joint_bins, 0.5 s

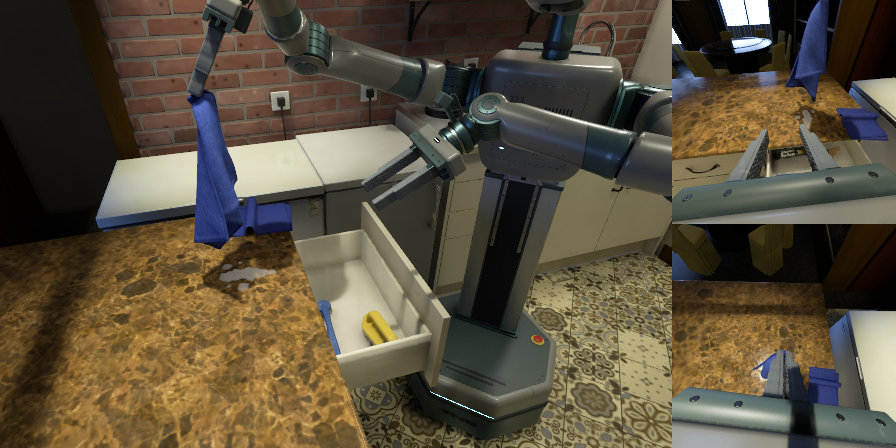R joints 112 45 -69 65 58 -116 -121, 709 -550 669, 31 -38 -87, -80 -60 -3, 4. L joints 94 7 -84 111 -136 63 -109, 599 -240 474, 55 -65 -52, -72 -69 9, 56. Torso joints 710. Camera 1246 28 859, -73 -40 -55, -47 88 -1

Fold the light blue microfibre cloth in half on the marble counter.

150 109 85 131 170 142 146 0 115 128 124 121 92 99 116 103 128
